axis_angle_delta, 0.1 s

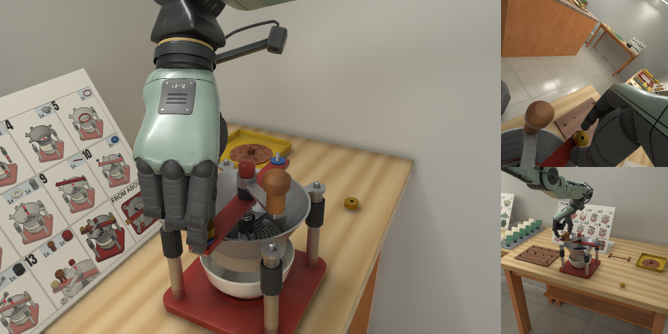R 670 173 189, 0 0 -100, -54 84 0, 18, tips 19 30 148, 20 83 150, 8 52 89, -13 48 80. Base. Camera 387 444 482, 54 -68 -50, -79 -61 -2

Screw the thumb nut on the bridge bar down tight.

position: 0.0 0.0 0.0; rotation: 0.54 0.01 -0.84 0.1; gripper: 1.7; thumb: 0.0 0.0 0.0; index: 0.0 -0.3 0.0; middle: 0.0 0.0 -0.1; ring: 0.0 0.0 0.0
base: 0.0 0.0 0.0
